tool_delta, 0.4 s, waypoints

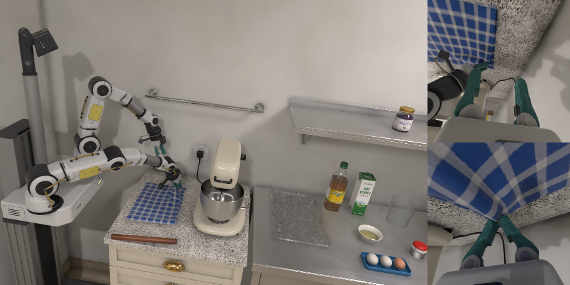R -101 965 1504, 24 86 44, -88 0 47, 2. L -202 829 1573, 30 95 -7, 24 0 97, 59. Camera 1005, 4 42 91, 99 -10 0

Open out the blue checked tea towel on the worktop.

R525516417515504528503 L495496501502500507496
